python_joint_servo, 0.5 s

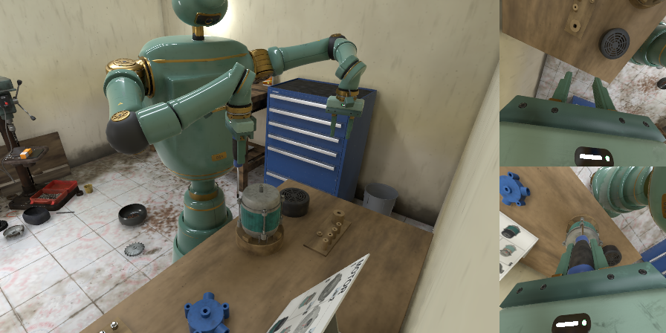R joints 82 21 -73 118 136 -135 -108, 346 -46 312, 0 0 -100, -96 28 0, 29. L joints 128 67 -125 118 129 -98 16, 391 337 312, 0 0 -100, -86 -50 0, 40. Torso joints 414. Base. Camera 971 -456 676, -72 52 -47, 58 82 1
right.servo_j([1.437, 0.358, -1.278, 2.055, 2.381, -2.353, -1.893])
right.gripper.move(0.029)
left.servo_j([2.231, 1.178, -2.187, 2.058, 2.252, -1.705, 0.277])
left.gripper.move(0.040)
torso.move(0.414)
base.move(0.000, 0.000, 0.000)

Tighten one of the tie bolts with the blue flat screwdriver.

right.servo_j([1.489, 0.371, -1.342, 2.049, 2.329, -2.242, -1.650])
right.gripper.move(0.019)
left.servo_j([2.235, 1.178, -2.186, 2.056, 2.257, -1.709, 0.277])
torso.move(0.412)
